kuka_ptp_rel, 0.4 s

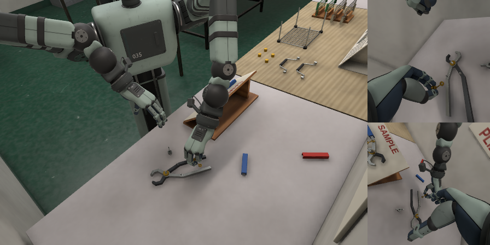R joints 139 41 59 137 44 3 -34, 398 -85 180, 0 0 -100, 76 64 0, 81, tips 13 -10 103, 18 89 104, 3 89 105, -11 90 102. L joints 127 -1 17 98 -17 -2 -44, 527 -5 72, 3 -6 -100, -54 84 -6, 5, tips 12 -29 104, 20 -47 105, 5 -46 104, -8 -35 48. Torso joints 730. Base. Camera 966 -157 675, -69 21 -69, 39 92 -11

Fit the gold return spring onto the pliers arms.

R: PTP_REL {A1 0.05, A2 -0.11, A3 0.06, A4 0.07, A5 0.03, A6 0.03, A7 0.17}
L: PTP_REL {A1 -8.09, A2 -5.20, A3 1.60, A4 -15.50, A5 -9.33, A6 -17.45, A7 -11.49}
L: GRIP(0.0)
